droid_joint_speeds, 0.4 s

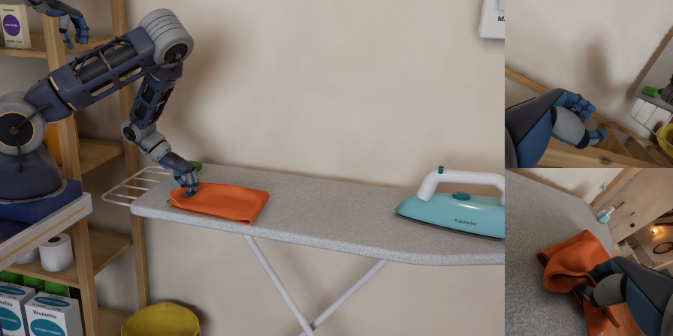R joints 53 59 45 131 71 -81 -14, 543 -349 905, 1 -15 -99, 0 -99 15, 0, tips 15 39 101, 18 53 106, 4 50 105, -11 45 103. L joints -73 -21 -25 126 126 -44 -113, 519 -55 1295, 17 -3 -98, -97 18 -18, 31, tips 12 -18 104, 18 -61 105, 3 -61 105, -11 -61 103. Torso joints 630. Camera -602 -962 1465, 88 32 -36, 35 -94 0

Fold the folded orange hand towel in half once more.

[0.12, -0.19, 0.12, 0.04, 0.12, 0.06, -0.15, 1.00, 0.000, 0.000, 0.000, 0.000, 0.000, 0.000, 0.000, 0.000, 0.000, 0.000, 0.000, 0.000, 0.00, 0.00, 0.00, 0.00, 0.00, 0.00, 0.00, 0.62, 0.000, 0.000, 0.000, 0.000, 0.000, 0.000, 0.000, 0.000, 0.000, 0.000, 0.000, 0.000, -0.001]
